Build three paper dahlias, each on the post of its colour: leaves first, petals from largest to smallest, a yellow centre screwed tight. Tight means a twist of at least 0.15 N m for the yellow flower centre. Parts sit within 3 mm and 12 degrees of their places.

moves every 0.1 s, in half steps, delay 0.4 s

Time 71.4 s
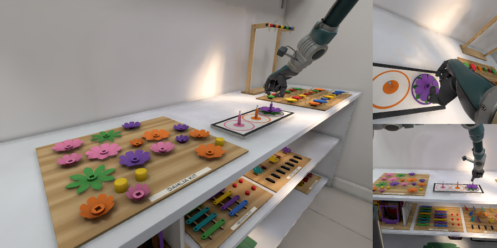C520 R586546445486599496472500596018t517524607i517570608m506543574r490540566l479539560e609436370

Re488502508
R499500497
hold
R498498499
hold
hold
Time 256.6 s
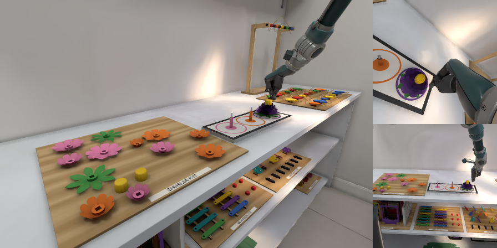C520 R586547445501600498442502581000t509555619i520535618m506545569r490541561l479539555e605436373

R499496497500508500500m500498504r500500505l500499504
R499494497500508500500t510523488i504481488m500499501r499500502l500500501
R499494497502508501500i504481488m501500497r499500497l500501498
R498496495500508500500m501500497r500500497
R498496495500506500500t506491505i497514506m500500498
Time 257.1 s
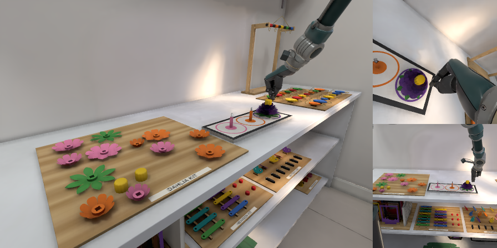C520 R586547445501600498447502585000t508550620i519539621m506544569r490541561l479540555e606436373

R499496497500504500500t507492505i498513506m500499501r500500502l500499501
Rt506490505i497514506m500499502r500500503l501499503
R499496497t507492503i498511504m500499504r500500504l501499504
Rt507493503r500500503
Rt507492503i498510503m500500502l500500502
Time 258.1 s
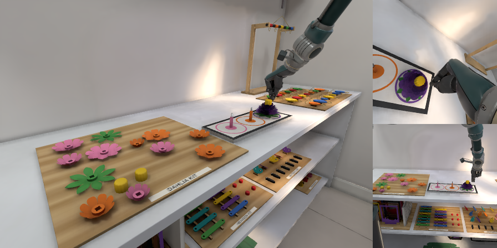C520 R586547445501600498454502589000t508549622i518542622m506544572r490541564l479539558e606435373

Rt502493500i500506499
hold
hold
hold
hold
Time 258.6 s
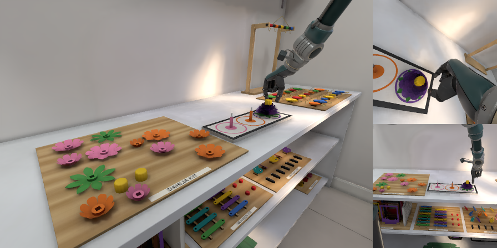C520 R586547445501600498454502589023t515521624i515574626m506544574r490540566l479539559e606435373

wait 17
R498496499
hold
hold
hold
R499496497500506500500
R499496497500512500500
R499496497501514498500
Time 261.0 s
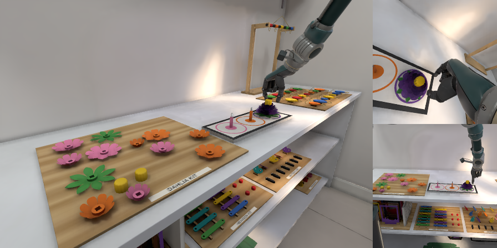C520 R586547445501600498454502589026t515518624i515575626m506544574r490540566l479539559e606435373

R499496497501512498500
R499496497500512500500
R499496497500514500500
R499496497500514500500
R499496497500514500500
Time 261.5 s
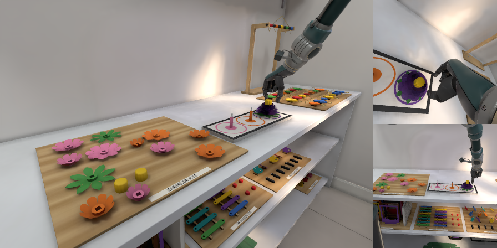C520 R586547445501600499461502592026t515518624i515575626m506544574r490540566l479539559e606435373

R499496497500514500500
R497496497500514500500
R497496497501514498500
R499498497501512498500
R499498497500508500500
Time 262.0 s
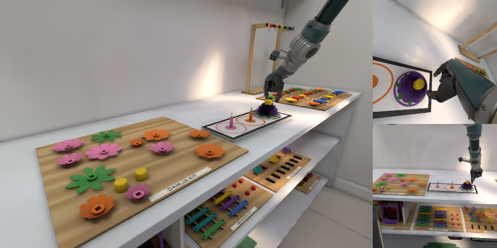C520 R586547445501600498474502597026t515518624i515575625m506544574r490540566l479539559e606433373

hold
hold
hold
hold
R500498500
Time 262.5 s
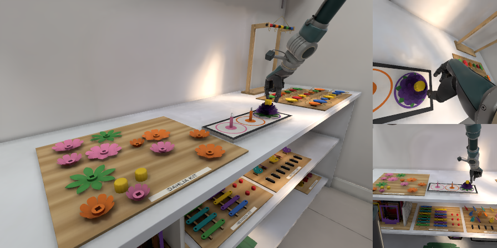C520 R586547445501600498483502598026t515518624i515575626m506544574r490540566l479539559e606433373

R500500500
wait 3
Rt500506500i500495500
hold
Rt500506500i500495500
Rt500505500i500495500
Rt500504500i500495500
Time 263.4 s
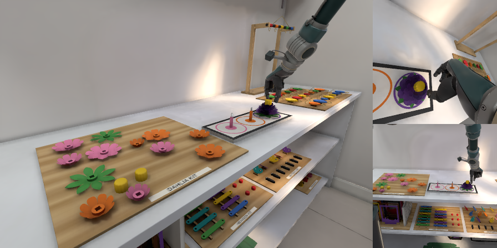C520 R586547445501600498482502598026t515518624i515575626m506544574r490540566l479539559e605433373

Rt500504500i500495500
Rt500505500i500494500
Rt500505500i500494500
Rt500504500i500494500
Rt500505500i501494500
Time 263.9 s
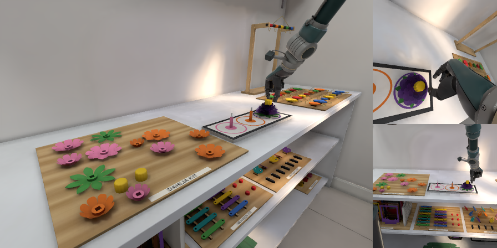C520 R586547445501600498482502598014t515527625i515567626m506544574r490540566l479539559e605433373

Rt500505500i501494500
Rt500505500i501494500
Rt500505500i501494500
Rt499505500i500495500
Rt500505500i500496499
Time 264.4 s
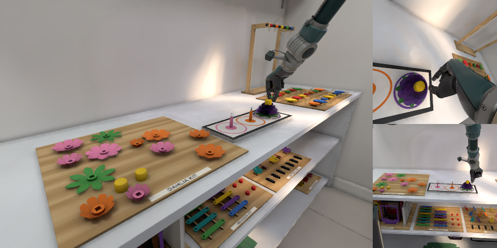C520 R586547445501600498482502598003t515534625i516558626m506544574r490540566l479539559e605433373

Rt500504499i500495499
Rt502514495i503485495m500500498r500501498l500500499
Rt503524489i505474488m500500497r500500497l500500497
Rt502522491i503479491m500500497r500500497
Rt500504499i498499499m500500497r500500497
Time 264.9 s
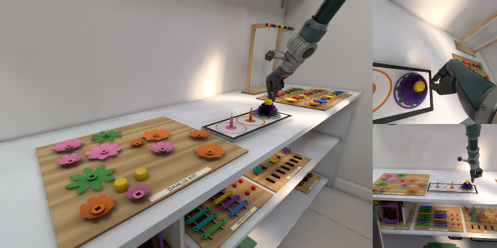C520 R586547445501600498482502598000t515539625i517552626m506544574r490540566l479539559e605433373

Ri499500500m500500499r500501500
Rt503510497i501493497m500500501r500500501l500500501
Rt506534483i507468482m500500498r500501499l500501499
Rm500500497r500500497l501501498
hold
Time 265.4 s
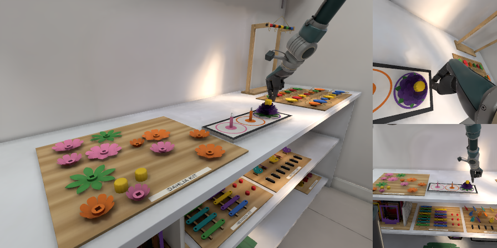C520 R586547445501600498482502598000t513540625i517551625m506544570r490540562l479539556e605433373

Rm500500497r500500497l500501498
Rm500500497r500501497l500500498
Rm500500497l500500498
Rt509530485m500500497r500501498l500501498
Rm500501498r499501498l500501498
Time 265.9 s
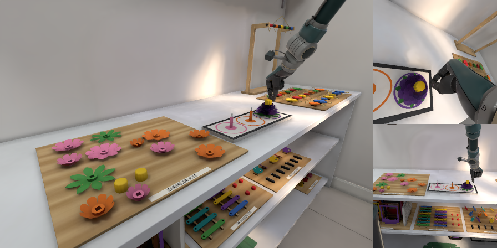C520 R586547445501600498482502598000t510544623i517549625m506544568r490541560l479540555e605433373

Ri506471483
Rt509529486i506472484r499501499
hold
Rr500501500
Rt508527487i505473485
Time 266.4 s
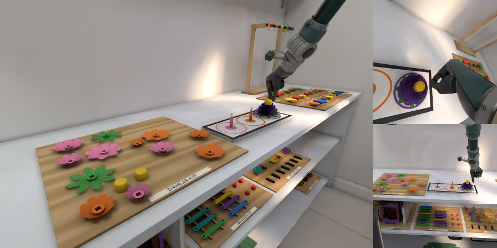C520 R586547445501600498482502598000t510544623i518549625m506545563r490543556l478541551e605433373

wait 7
R499498497500504500500i504478487
R499498497500508500500t510521489i504483489
R499498497500508500500
R499498497500508500500
R501498498501508498500t506490504i497514505m500499503r500499503l500499503
R501498498501508498500m500498506r500498505l501498505
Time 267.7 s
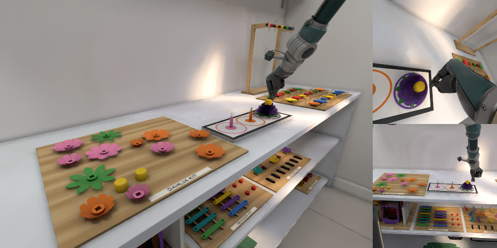C520 R586547445501600498485502599000t509552620i519537620m506545563r490543556l478541551e605433373

R499498497502508501500t510522488i504482488m500499507r500498506l501498505
R499498497502508501500m500500502r500500501l500500501
R500498496500508500500i504482489m500501498r500501497l500501498
R499498497500508500500r500500497
R499498497500508500500t509519490m500500497r500501497l501501498
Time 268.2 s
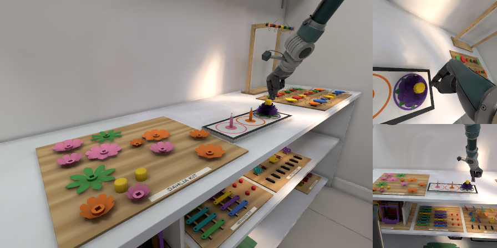C520 R586547445501600499493501600000t509551620i519539620m506544568r490541561l479539555e605433373

R499498497500506500500t509519490r500501497l500501498
R501498498500506500500
R501500498500508500500m500500498r500501498l500501498
R499500497501508498500m500500498
R499498497501508498500
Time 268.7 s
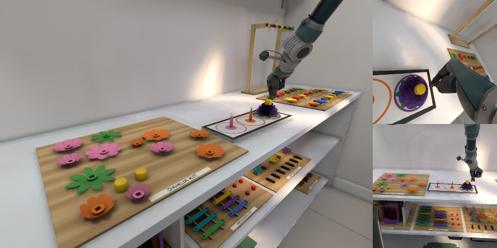C520 R586547445501600499500501600000t509553619i519536619m506546566r490542558l479541553e605433373

R499498497500508500500m500499498
R500498496500508500500
R500498496500508500500
R499498497500508500500
R499500497500508500500
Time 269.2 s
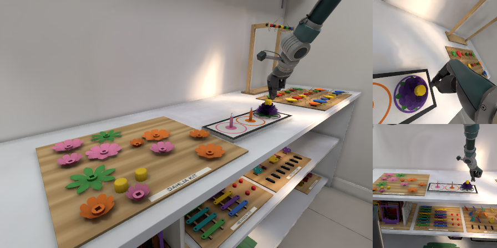C520 R586547446501600499507501600000t509554619i519536619m506546564r490543556l478542551e605433374

R499500497500508500500
R499498497500508500500
R499498497500508500500
R499498497500508500500
R499498497500508500500
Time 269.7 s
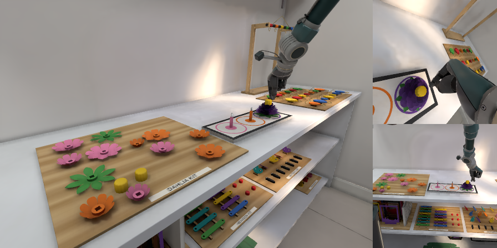C520 R586547445501600498514501599000t509554619i519536619m506546564r490543556l478542551e604433374

hold
hold
Ri503486491
Rt508507497i501498498m500499501r500499502l500499501
Rt505483504i497521506m500499504r500499504l501498505
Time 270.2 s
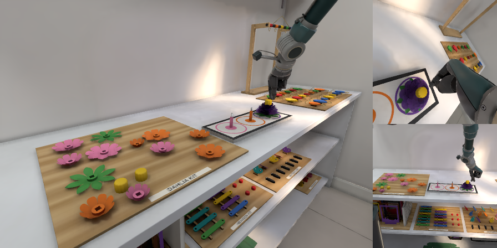C520 R586547445501600498521502598000t509554619i519536619m506546564r490543556l478542551e604434374

Rt502468505i496532506m500499506r500497507l500499506
Rt503470505i496535506m500499509r500498508l501498507
Rt505472504m500499507r500499505l500499504
Rt505488501i499514501m500499504r500500502l500499503
Ri500505500r500500501l500500501
Rr500500501
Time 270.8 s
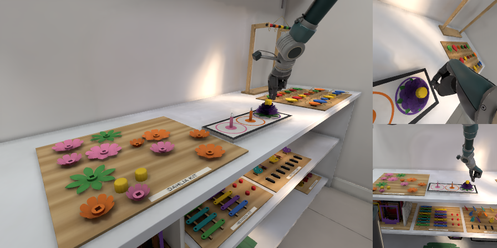C520 R586547445501600498521502598008t510530624i516562625m506544570r490540563l479540557e604434374

hold
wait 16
R500500496500488500500
R500500496500474500500
R502498496500466500500
R501498498500466500500
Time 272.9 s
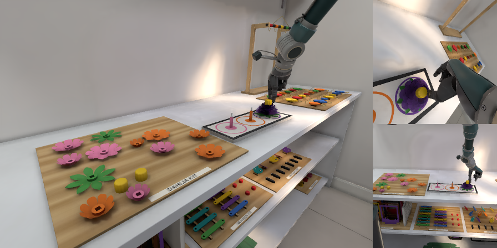C520 R586547445501600498521502598026t515518625i515575626m506543574r490540566l479539559e604434374

R501498498502468501500
R501498498502468501500
R499496497499466502500
R499496497500466500500
R500498496500468500500
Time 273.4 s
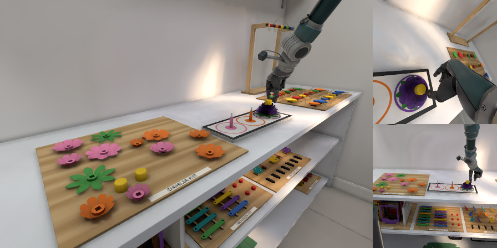C520 R586547445501600498499502600026t515518625i515575626m506543574r490540566l479539559e605433374

R499496497499468502500
R499496497499466502500
R498494499500468500500
R496494498500482500500
R497494497500494500500
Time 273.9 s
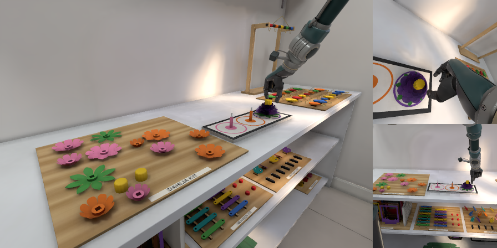C520 R586547445501600499466502594026t515518625i515575626m506543574r490540566l479539559e606435372

hold
R500494496
hold
hold
hold
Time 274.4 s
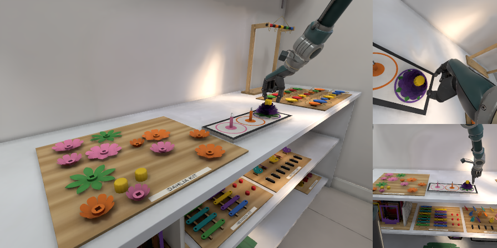C520 R586547446501600499449502586026t515518625i515575626m506543574r490540566l479539559e606436373

R498494495
hold
hold
hold
R498486495
R500474496
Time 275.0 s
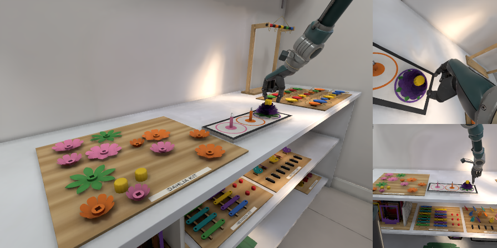C520 R586547445501600499450502586026t515518625i515575626m506543574r490540566l479539559e606436372

R500468496
R499468497
R498478499
R498490499
hold
